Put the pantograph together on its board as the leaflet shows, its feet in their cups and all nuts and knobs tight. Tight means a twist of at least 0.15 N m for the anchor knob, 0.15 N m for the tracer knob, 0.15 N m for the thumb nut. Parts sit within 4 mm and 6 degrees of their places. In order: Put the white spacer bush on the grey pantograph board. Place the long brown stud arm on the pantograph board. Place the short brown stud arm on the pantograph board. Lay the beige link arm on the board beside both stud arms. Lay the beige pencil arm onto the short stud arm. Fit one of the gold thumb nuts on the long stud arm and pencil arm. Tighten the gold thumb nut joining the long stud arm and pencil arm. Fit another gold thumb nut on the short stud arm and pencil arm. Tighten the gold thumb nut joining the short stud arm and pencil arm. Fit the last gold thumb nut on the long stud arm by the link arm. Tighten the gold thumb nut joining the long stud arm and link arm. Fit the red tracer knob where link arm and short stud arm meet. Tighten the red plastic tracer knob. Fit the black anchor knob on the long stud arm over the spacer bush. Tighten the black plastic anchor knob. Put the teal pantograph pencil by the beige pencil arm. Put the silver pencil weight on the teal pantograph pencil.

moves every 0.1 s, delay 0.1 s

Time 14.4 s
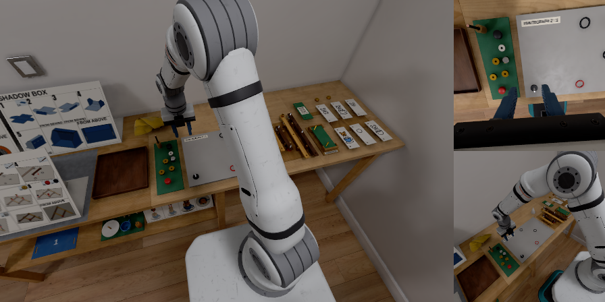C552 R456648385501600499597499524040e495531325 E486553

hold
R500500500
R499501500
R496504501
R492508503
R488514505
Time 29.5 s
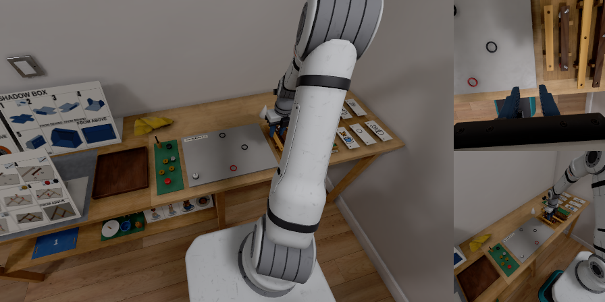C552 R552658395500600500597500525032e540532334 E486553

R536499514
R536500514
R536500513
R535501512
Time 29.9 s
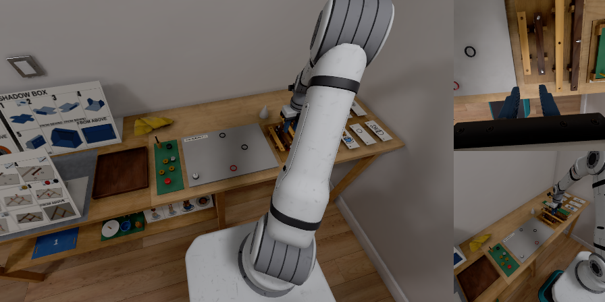C552 R568658401500600500597500525032e548536338 E486553

R530500511
R523500508
R516500505499500499500
R509500503
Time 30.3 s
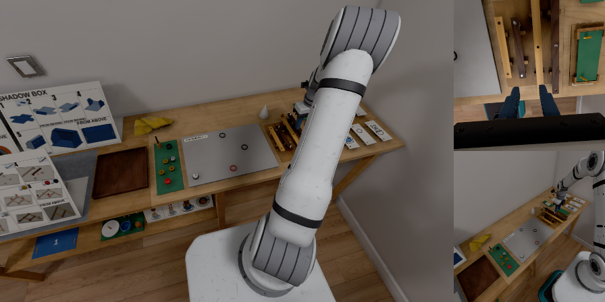C552 R581658405500600500597500525032e555540340 E486553

R504499502500500500500
hold
hold
R500500500
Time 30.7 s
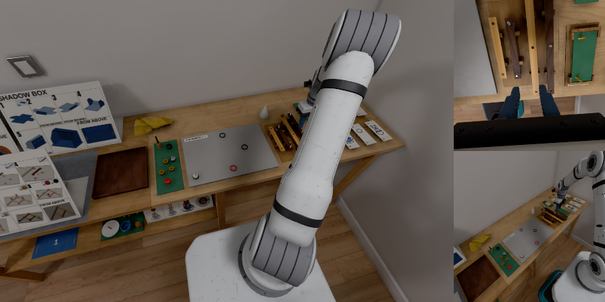C552 R583658406500600499597500525032e556541341 E486553

hold
R502503500
R504506501
R507510503
R510514504
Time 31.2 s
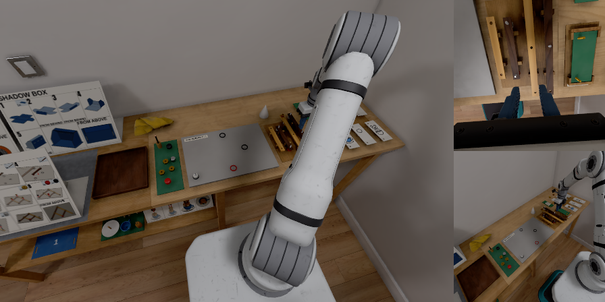C552 R584660407500600499597500525032e557542342 E486553

R514519505
R516524505
R518526506
R518526506
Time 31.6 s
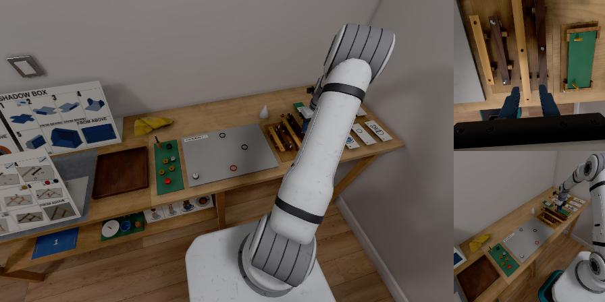C552 R590669409500600499597500525032e561549346 E486553

R516526506501499500500
R514527505
R510529503
R506529501
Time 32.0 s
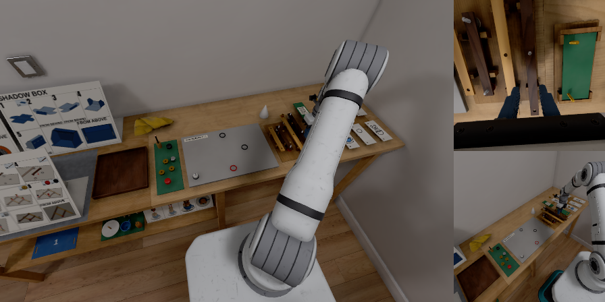C552 R597680411500600499597500526032e566558351 E486553

R502525500
R500519499
R500513499
R500508500
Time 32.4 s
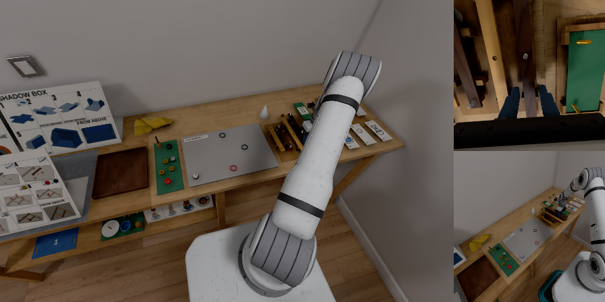C552 R598690411500600499597500526032e569565354 E486553

hold
hold
R500500500500500500468
R500500500
hold
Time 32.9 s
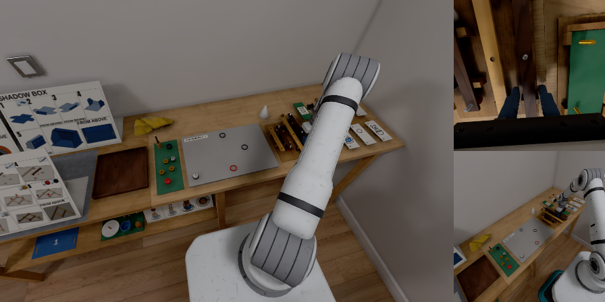C552 R598692411500600500597500526032e569567355 E486553

hold
hold
hold
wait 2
R500496500
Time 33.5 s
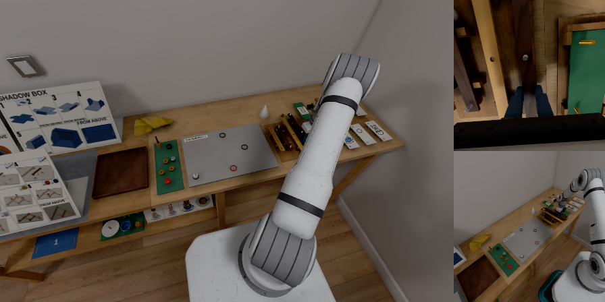C552 R598692411500600499597500526019e569567355 E486553

R500492500
R500485500
R499480500
R498473499
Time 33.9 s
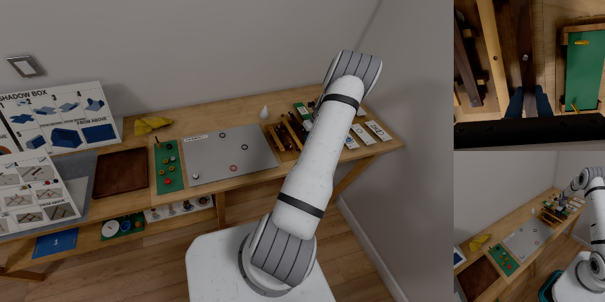C552 R598687411500600500597500526019e569565354 E486553

R494468498
R485472496500501500500
R475481494500503500500
R469491492500505500500
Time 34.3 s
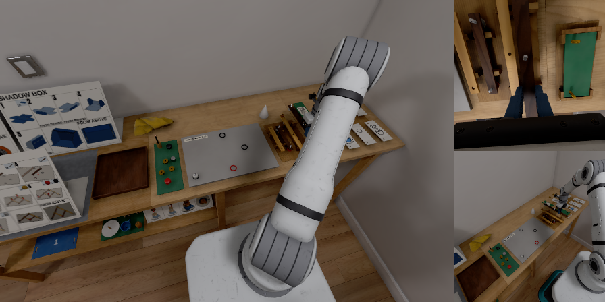C552 R593676410501600500597499524019e565556350 E486553

R466497492500506500500
R465499491500506500500
R465499492500506500500
R465499491500507500500
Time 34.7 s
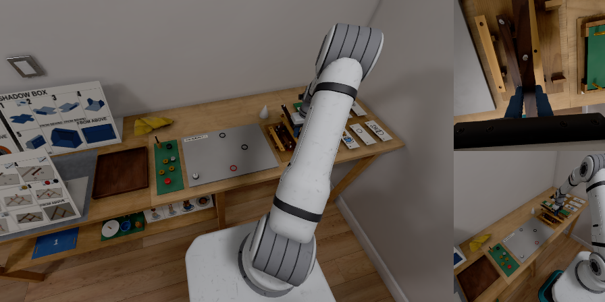C552 R579674406501600500599499516019e557549348 E486553

R465500491500507501500
R465500492500506501500
R465500492499506500500
R465499492500507500500
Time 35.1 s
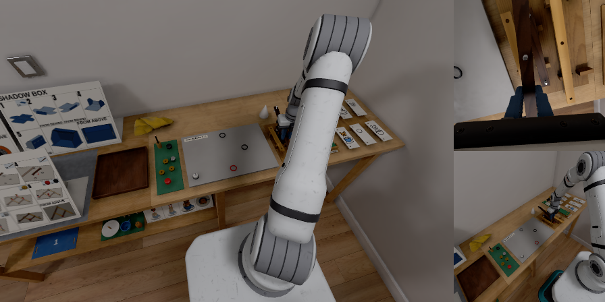C552 R564674403501600499600499506019e549545347 E486553

R465499491500507500500
R465499491500506501500
R465500492500506501500
R465501491500507500500
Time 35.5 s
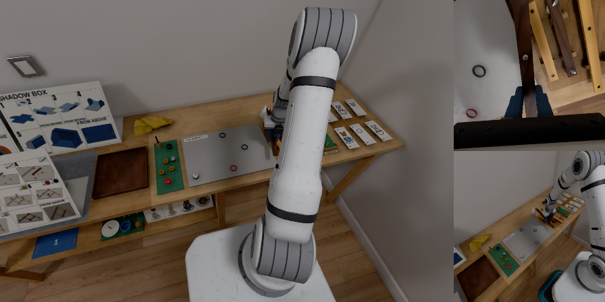C552 R549674400501600499600499496019e541542346 E486553

R465500491500507500500
R465499492500506500500
R465499491500506501500
R465500491500506501500
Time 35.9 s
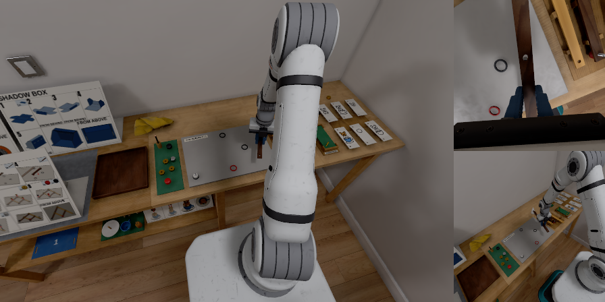C552 R534674396501600499599499487019e533540345 E486553

R465500491500507500500
R465500492500507500500
R465499491500506500500
R465499491500506501500
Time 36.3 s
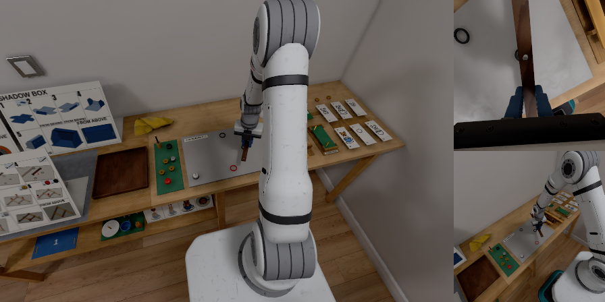C552 R519674392501600499597499477019e524538343 E486553

R465500492500507501500
R465501492500507500500
R464501492500506500500
R464500491500506500500
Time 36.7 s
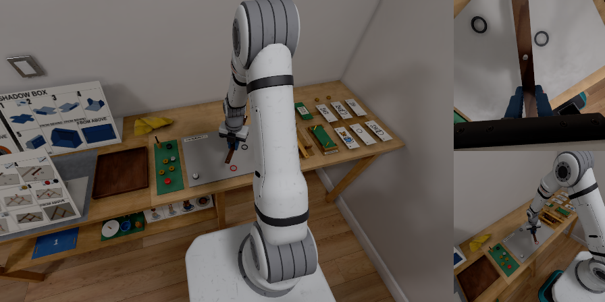C552 R503674389501600499594499467019e515538342 E486553

R465500491500506501500
R465500492500506501500
R465499492500505500500
R465499492500503500500
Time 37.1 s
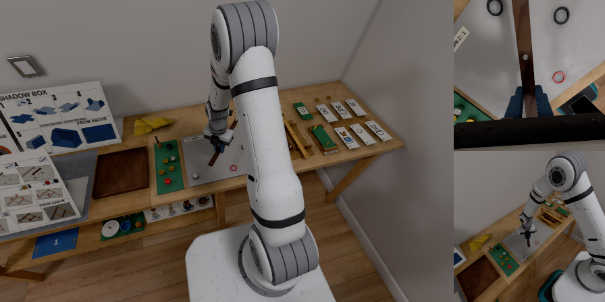C552 R488675385501600499591499459019e506538340 E486553

R466501492
R469507493
R474514494
R485519496
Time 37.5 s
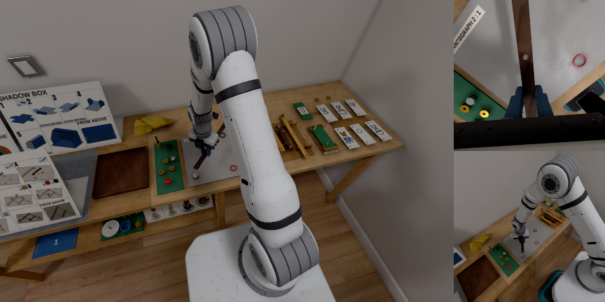C552 R474676382501600499590499457019e498539338 E486553

R495519499
R500515500
R500509500
R500504500
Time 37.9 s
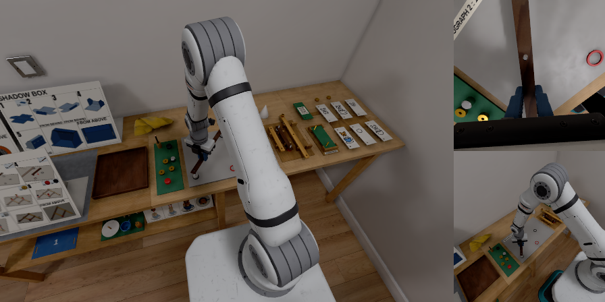C552 R472684381500600499590499457019e493545341 E486553

hold
hold
hold
R501501500
R501503500
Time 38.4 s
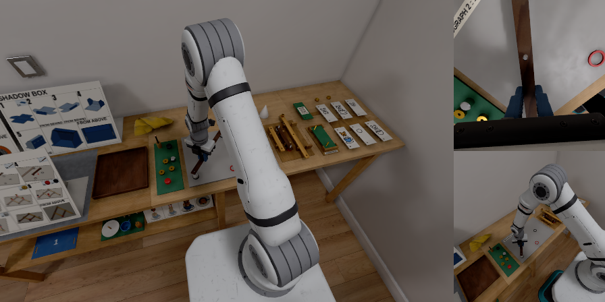C552 R472684381500600499590499457019e493545342 E486553

R501506500
R500507500
R500506499
R500504499
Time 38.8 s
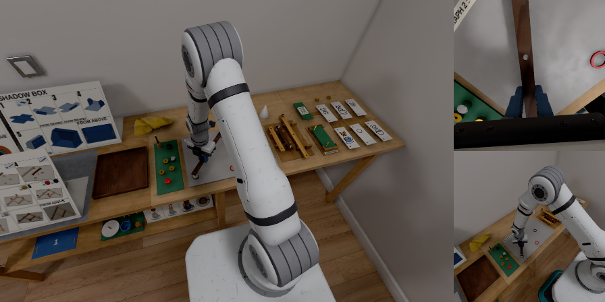C552 R472687382500600499590499457019e493547343 E486553

hold
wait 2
R501500500
R501500501
R500501501
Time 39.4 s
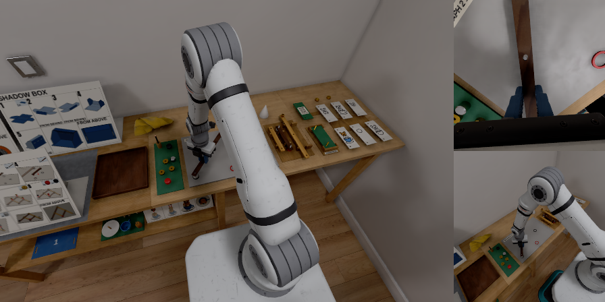C552 R472688381500600499590499457019e492548344 E486553

R500502501
R500502500
R500502500
R500502500
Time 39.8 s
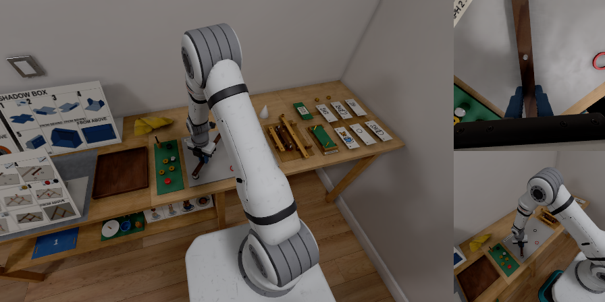C552 R472689382500600499590499457019e492548344 E486553

R500502500
R500502500
R500502500
R500503500
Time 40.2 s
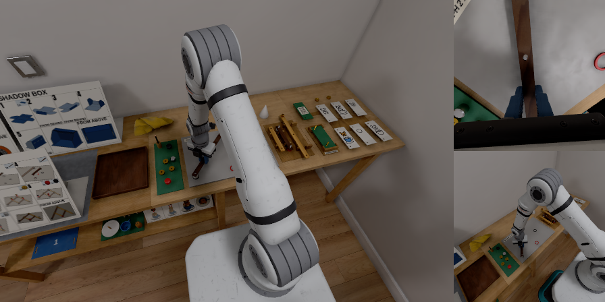C552 R472689382500600499590499457019e492549345 E486553

R500503500
R500502500
R500502500
R501502499
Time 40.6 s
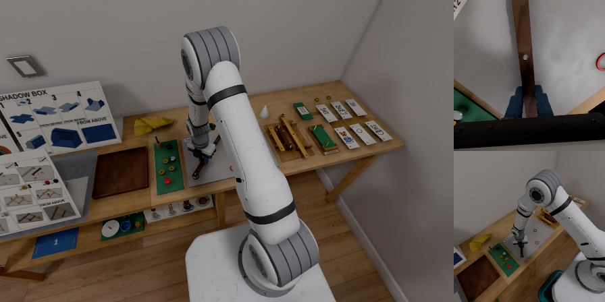C552 R472691382500600499590499457019e492550345 E486553

R501502500
R500502500
R500503500
hold
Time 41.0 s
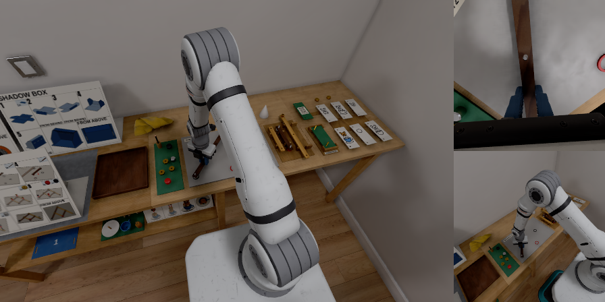C552 R472692382500600499590499457019e491551346 E486553

hold
R500500500
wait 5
R500500500500500500515
R500500500500500501511
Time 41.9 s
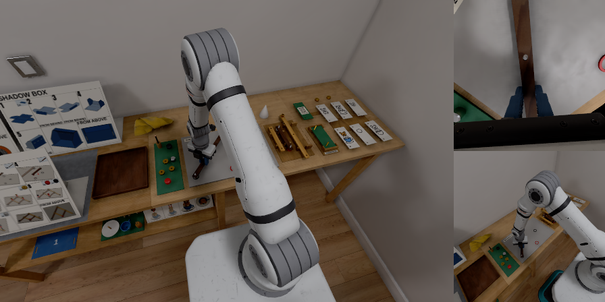C552 R472692382500600499590499457019e491551346 E486553

hold
R500500500500500500500
hold
hold
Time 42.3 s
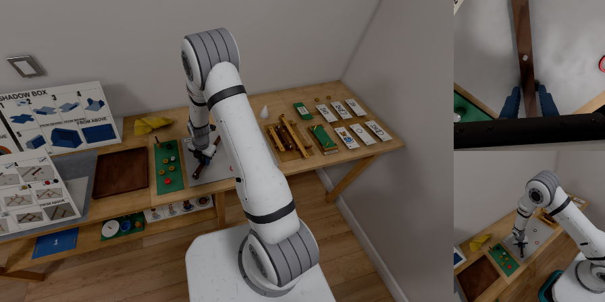C552 R472692382500600499590500457030e491551346 E486553

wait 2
R501496499
R501491499
R500483499
R500476500
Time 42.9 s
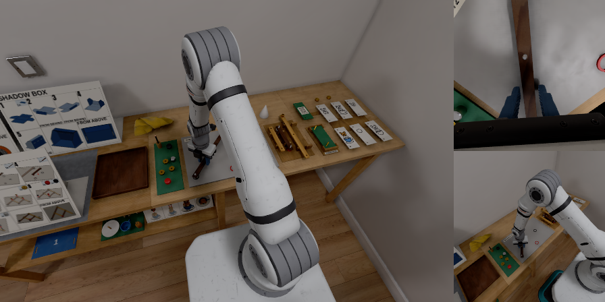C552 R472691382500600499590500457030e492550345 E486553

R503469501
R508465502500499500500
R519472507500496500500
R529484511500493500500
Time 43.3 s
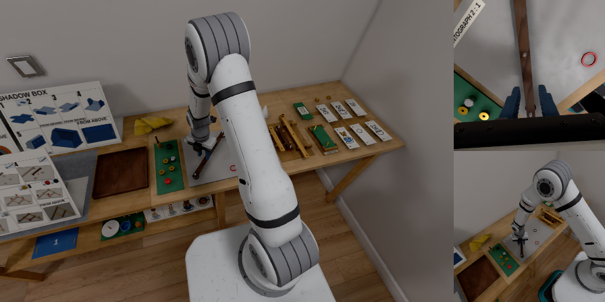C552 R474678382500600499591500458030e496541339 E486553

R536494513500491500500
R538498514500491500500
R539499514500491499500
R538500514500491499500
